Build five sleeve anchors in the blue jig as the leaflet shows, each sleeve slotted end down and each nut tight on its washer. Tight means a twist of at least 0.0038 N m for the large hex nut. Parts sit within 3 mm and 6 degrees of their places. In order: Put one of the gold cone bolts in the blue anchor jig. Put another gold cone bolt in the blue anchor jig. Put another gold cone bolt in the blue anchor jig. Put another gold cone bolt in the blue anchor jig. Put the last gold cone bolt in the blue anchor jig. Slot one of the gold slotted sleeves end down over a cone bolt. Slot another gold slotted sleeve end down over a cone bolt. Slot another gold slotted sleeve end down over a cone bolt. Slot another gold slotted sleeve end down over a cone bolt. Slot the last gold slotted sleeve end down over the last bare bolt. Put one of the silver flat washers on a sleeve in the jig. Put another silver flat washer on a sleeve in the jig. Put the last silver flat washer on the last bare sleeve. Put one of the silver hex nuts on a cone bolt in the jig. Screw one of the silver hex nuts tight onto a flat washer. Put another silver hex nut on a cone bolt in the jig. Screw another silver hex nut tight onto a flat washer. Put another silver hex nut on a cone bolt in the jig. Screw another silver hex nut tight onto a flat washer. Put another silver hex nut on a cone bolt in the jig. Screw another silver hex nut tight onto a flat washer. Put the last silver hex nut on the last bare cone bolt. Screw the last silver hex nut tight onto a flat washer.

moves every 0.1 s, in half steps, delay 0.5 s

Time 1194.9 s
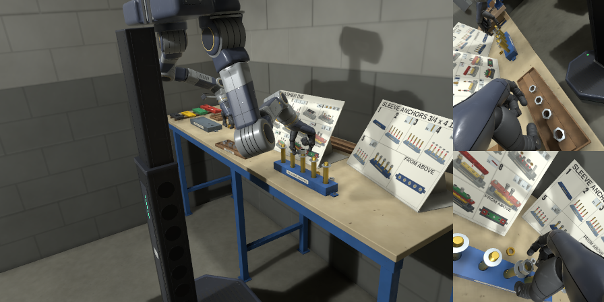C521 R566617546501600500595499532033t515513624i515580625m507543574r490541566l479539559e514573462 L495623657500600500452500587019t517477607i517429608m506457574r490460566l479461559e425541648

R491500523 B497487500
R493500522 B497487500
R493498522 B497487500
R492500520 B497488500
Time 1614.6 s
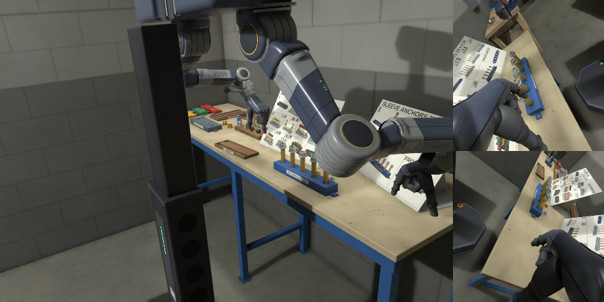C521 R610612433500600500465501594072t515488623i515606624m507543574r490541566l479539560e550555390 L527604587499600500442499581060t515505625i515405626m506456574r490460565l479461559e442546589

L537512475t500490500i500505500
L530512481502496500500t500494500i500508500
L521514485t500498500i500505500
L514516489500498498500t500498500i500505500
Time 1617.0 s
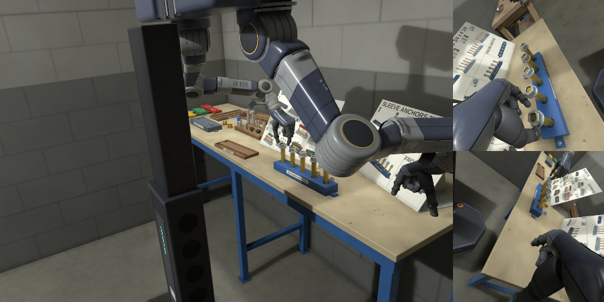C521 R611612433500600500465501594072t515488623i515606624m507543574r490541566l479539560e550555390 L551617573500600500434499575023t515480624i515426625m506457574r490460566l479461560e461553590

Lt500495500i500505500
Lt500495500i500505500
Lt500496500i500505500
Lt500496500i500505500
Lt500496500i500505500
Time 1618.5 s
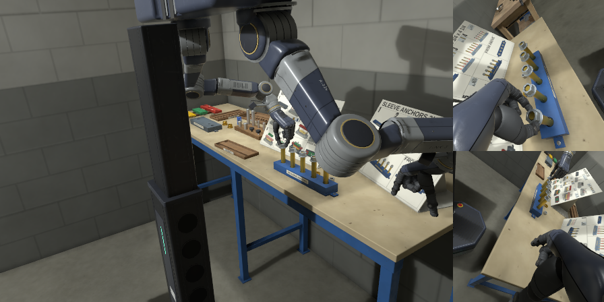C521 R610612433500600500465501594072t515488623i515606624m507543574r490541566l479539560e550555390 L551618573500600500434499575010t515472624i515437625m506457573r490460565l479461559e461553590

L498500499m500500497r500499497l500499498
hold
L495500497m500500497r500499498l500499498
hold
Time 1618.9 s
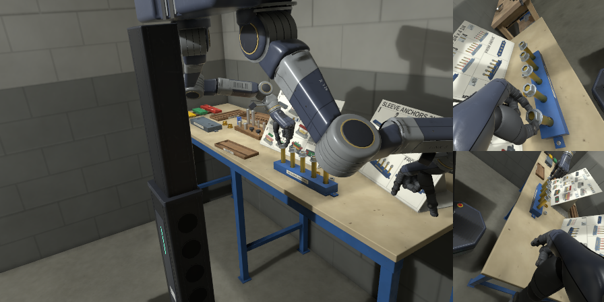C521 R610612433500600500465501594072t515488623i515606624m507543574r490541566l479539560e550555390 L551618573500600500434499575009t515471624i515437625m506456569r490460561l479461555e461553590

Lm500499498r500499499l500499499
Lt501492498i501507498
Lt500497499i500502499m500500501
Lt500501500i500499500r500501501l500501501
Lt500502500i500498500
Lt500504500i500497500
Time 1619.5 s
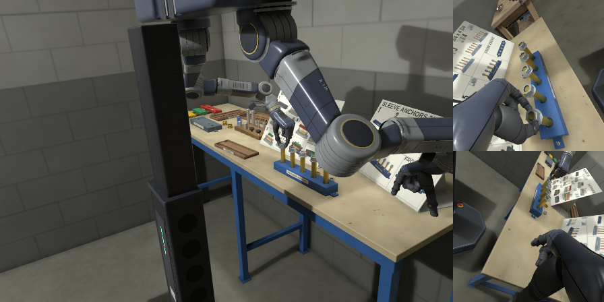C521 R610612433500600500465501594072t515488623i515606624m507543574r490541566l479539560e550555390 L551618573500600500434499575010t515471624i515437625m506455564r490459557l478459551e461553590

L498498499t500504500i500496500
Lt500506500i500493500m500501503r500500502l500500502
Lm500500506r500499505
Lm500500506l501501505
Lm500500505r500500503l500500503
Lm500500504r500500502l500500503
Lr500500502l500500502
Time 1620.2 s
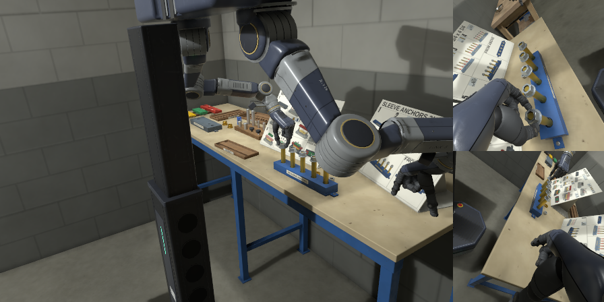C521 R610612433500600500465501594072t515488623i515606624m507543574r490541566l479539560e550555390 L551618573500600500434499575015t515475624i515433625m506456565r490460558l478460552e461554590

hold
Lr500500502
Ll501500501
Lr500501501
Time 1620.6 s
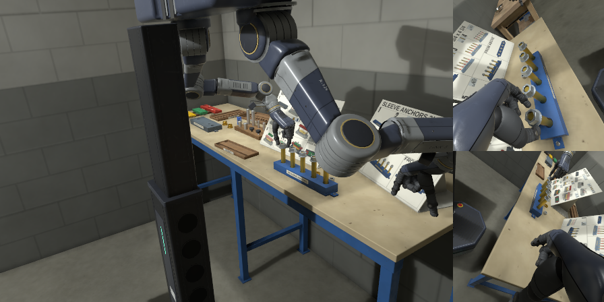C521 R610612433500600500465501594072t515488623i515606624m507543574r490541566l479539560e550555390 L551618573500600500434499575022t515479624i515427625m506457572r490459563l478460557e461553590

L498496500l500501501
L498490500
L498482499
L496474499t500502500i500498500
L491468504500502500500
L481466508t500504500i500496500
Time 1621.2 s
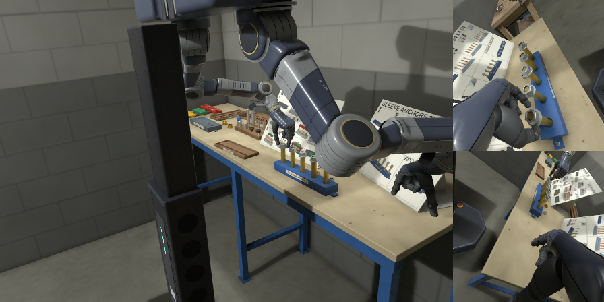C521 R610612433500600500465501594072t515488623i515606624m507543574r490541566l479539560e550555390 L551618573500600500434499575022t515479624i515427625m507457574r490459566l479460559e461553590

L469466516t500505500i500495500e473480508
L456468525i500497500
L444472534500502500500t500510500i500491500
L433476538t501504500i500497500
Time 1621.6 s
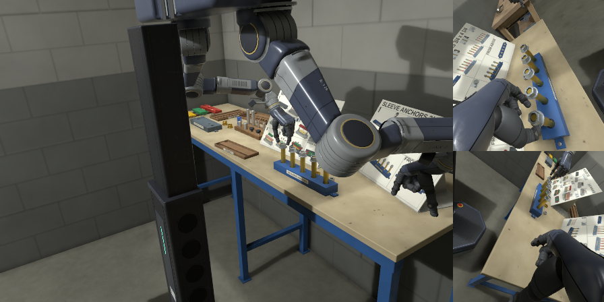C521 R611612433500600500465501594072t515488623i515606624m507543574r490541566l479539560e550555390 L551615573500600500434499575023t515479624i515426625m507456574r490460566l478461560e460552591

L428478542500504500500t501510500i500490500
L426478542t500503500i500497500e449478491
L426478542t500510500i500490500
L430480541499502502500t500504500i500497500
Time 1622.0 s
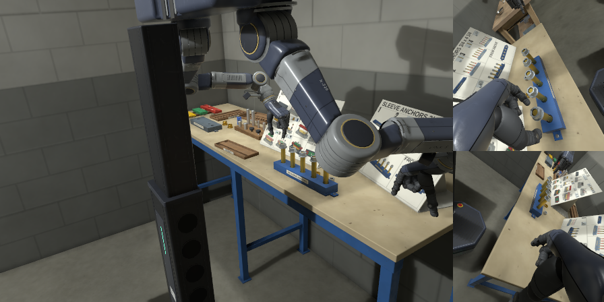C521 R611612433500600500465500594072t515488623i515606624m507543574r490541566l479539560e550555390 L545607577500600501435499576030t515484624i515422625m506456574r490460566l478461560e454549592

L440484534t500511500i500490500
L453488527500502500500t500505500i500496500
L466490520t500511499i500489499
L478492511t500509498i500491498e490486502
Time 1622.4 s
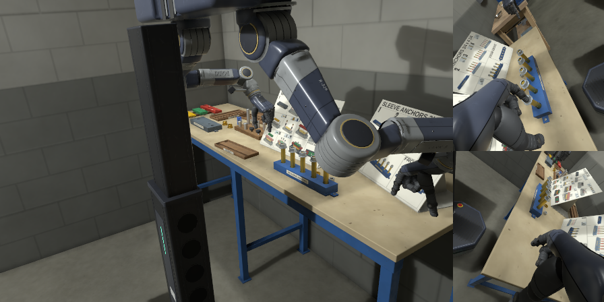C521 R610612433500600500465500594072t515488623i515606624m507543574r490541566l479539560e550555390 L530602586500600501437500577044t515493624i515413626m506456574r490460566l478461560e442545589

L489496505
Lt500503499
hold
L498500499
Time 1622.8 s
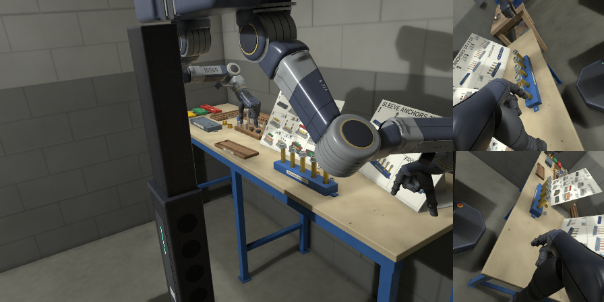C521 R610612433500600500465501594072t515488623i515606624m507543574r490541566l479539560e550555390 L517598594500600500438500578058t515503625i515403626m506456574r490460566l478461560e433542586

hold
hold
hold
hold
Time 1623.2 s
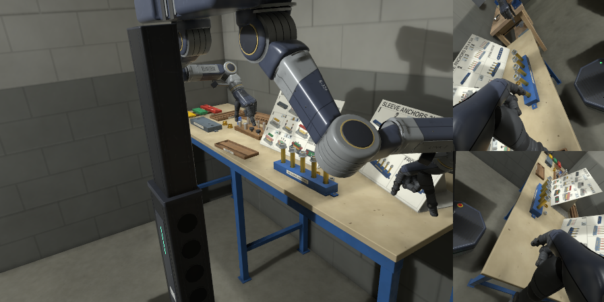C521 R610612433500600500465501594072t515488623i515606624m507543574r490541566l479539560e550555390 L514597596500600500438500578071t515512623i515394624m506456574r490460566l478461560e432540586

hold
hold
hold
hold
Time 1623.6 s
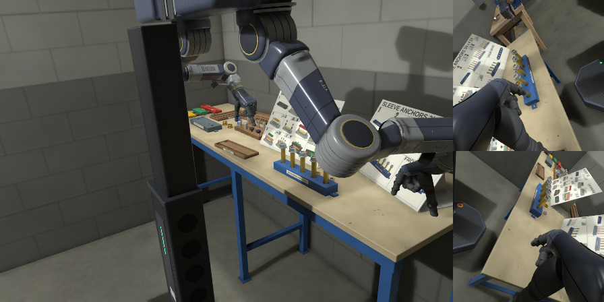C521 R610612433500600500465501594072t515488623i515606624m507543574r490541566l479539560e550555390 L514598596500600500438500578072t515512623i515394624m506456574r490460566l478461560e432540586

hold
hold
hold
hold
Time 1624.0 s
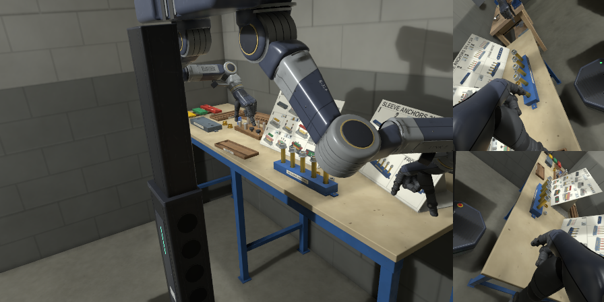C521 R610612433500600500465501594072t515488623i515606624m507543574r490541566l479539560e550555390 L514598596500600500438500578072t515512623i515394624m506456574r490460566l478461560e432540586

done
